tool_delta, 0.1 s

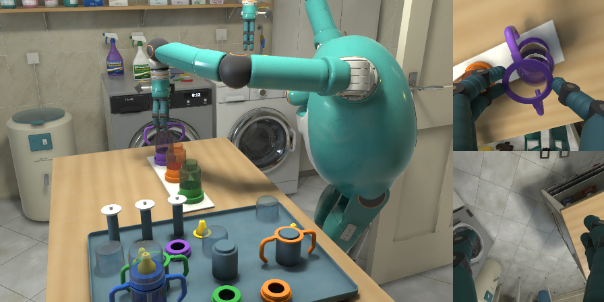R 88 242 1733, 0 100 0, -7 0 -100, 126, tips 0 -75 146, 12 74 147, -12 74 147. L -202 436 1323, 1 100 -1, 8 1 100, 54, tips 0 36 145, 12 -34 146, -12 -36 147. Base. Camera 580, 0 37 93, 100 0 0

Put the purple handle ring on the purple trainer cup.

R500500500 L504511506500501500485t500490498i500507499m500508499 B500500500
